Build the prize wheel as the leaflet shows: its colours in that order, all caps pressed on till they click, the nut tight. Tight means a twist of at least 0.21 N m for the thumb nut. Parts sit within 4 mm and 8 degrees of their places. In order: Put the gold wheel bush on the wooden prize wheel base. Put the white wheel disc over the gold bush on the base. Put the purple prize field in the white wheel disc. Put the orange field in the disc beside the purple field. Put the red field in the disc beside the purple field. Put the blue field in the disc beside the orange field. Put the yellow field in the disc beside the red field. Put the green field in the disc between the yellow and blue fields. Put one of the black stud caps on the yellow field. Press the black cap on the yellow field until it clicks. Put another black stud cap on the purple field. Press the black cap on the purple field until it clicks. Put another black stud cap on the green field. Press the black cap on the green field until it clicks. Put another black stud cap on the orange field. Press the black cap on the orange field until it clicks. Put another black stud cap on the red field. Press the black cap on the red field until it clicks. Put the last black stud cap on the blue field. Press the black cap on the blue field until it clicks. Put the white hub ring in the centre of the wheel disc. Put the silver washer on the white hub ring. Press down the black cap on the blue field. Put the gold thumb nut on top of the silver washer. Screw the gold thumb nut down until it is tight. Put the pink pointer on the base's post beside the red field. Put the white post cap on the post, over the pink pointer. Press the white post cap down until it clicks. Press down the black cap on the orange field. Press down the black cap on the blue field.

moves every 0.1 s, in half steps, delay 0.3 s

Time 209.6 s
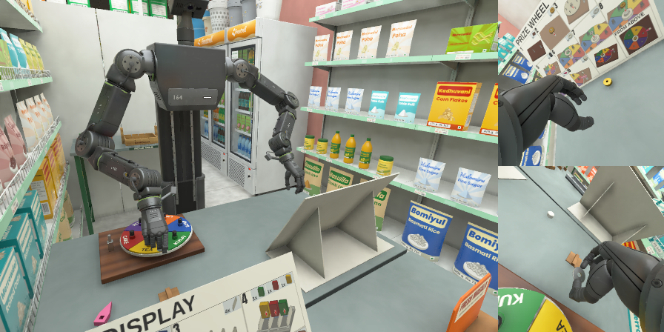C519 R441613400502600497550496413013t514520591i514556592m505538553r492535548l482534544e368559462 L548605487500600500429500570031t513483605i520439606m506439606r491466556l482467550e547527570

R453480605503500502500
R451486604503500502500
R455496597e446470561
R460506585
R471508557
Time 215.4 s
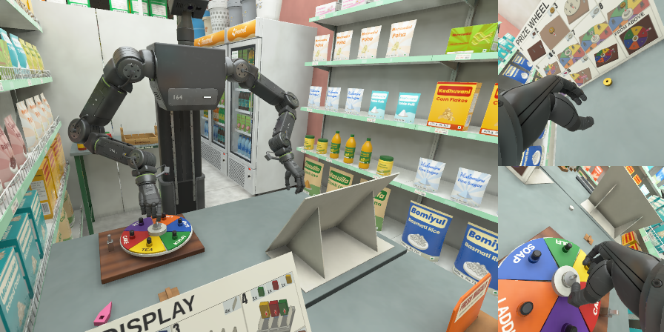C519 R426611434500600500550500413023t513515591i513564592m505537560r492534553l482533547e348552487 L548605487500600500429500570031t513483605i520439606m506439606r491466556l482467550e547527570

Rl500500501
Ri500501502m500500501l500500501
Rt501497506i500506508m499501510
Rt501488512i502516513m499511528
Rt502479512i503521510m499535539l500500501
Rt500480506i506517504m501546532
Rt499486501m501542515
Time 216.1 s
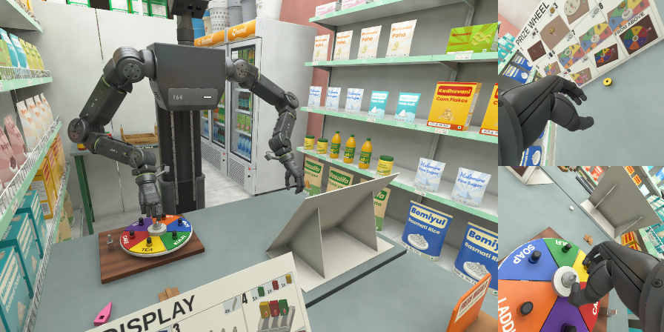C519 R426611434500600500550500413024t513514592i513566595m505536565r492534555l482533549e348552487 L548605487500600500429500570031t513483605i520439606m506439606r491466556l482467550e547527570

Rt498493499i503503500m501523502
Rm500511500
Rm500504500
hold
R505492503t500505501i501492501m500493500
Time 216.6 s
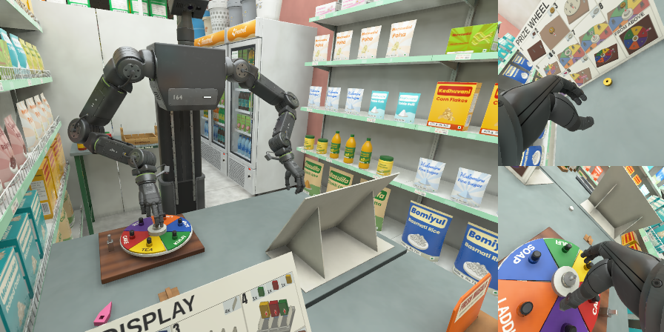C519 R426611434500600500550500413080t513490603i519589604m505586605r492534555l482533550e348552487 L548605487500600500429500570031t513483605i520439606m506439606r491466556l482467550e547527570

R519478507t500511501i501488501m500488500
R545474515t500512501i500487500m500489500
R576486524t500513500i500489500m500489500e561542503
R592502528t500512500i500488500m500488500
R590516529t500513500i500487500m500488500
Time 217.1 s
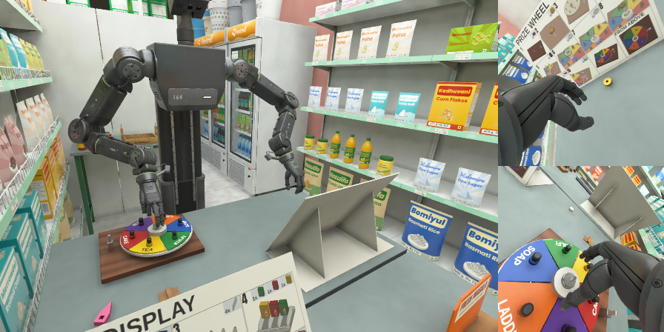C519 R427610435500600500550500413076t513494604i520581606m505583605r492534555l482533550e348552487 L548605487500600500429500570031t513483605i520439606m506439606r491466556l482467550e547527570

R569524521t500512500i500493500m500488500
R540526514t500506500i500499500m500498500
R517528507t500499500i500498500m500498500
R504528505t500502500m500498500
R501528503t500505499i500496499m500495499
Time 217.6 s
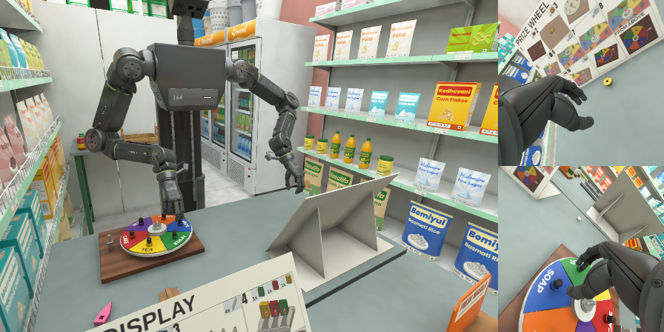C519 R443610439500600500550500413039t513513605i520563605m505565606r492534555l482533550e362561489 L548605487500600500429500570031t513483605i520439606m506439606r491466556l482467550e547527570

R501526503t500502500i500499500m500498500
R501522503t500503500i500498500m500498500
R501520503t500506499i500497500m500498499r500500498l500500499
Rm500497499l500500498
R496518500t502500501i500501500m500501500r500500501l500500501
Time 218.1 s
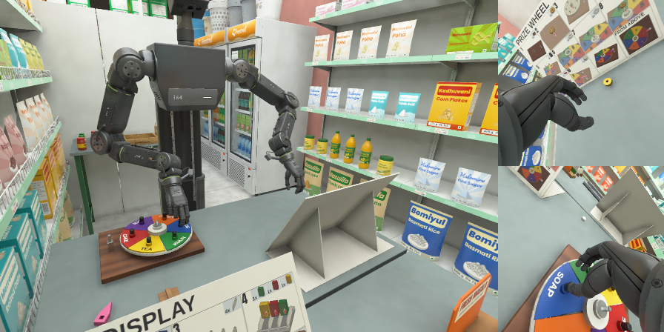C519 R446615440500600500550500413031t513517604i520561605m505561605r492534555l482533550e365562490 L548605487500600500429500570031t513483605i520439606m506439606r491466556l482467550e547527570

R493518496t503499502
R491518492t504498502
R492518493t504498502
R496518495
Rt503498502
